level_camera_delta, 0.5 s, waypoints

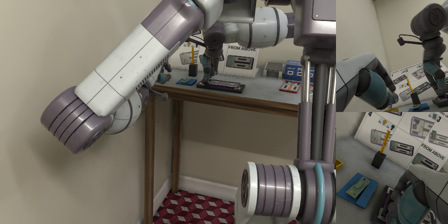R 179 414 1416, -6 100 2, 35 0 94, 0, tips 24 43 133, 27 73 135, 9 54 92. L 11 367 1350, 44 36 82, 4 91 -42, 0, tips 22 -45 154, 25 -71 155, 9 -55 93. Base. Camera 1254, 1 37 93, 100 -3 0

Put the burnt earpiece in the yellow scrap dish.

R501503500500500500502t500500500i500501500m500500501 L500500500500500500501t500500500i500500501m500499500 B500500500
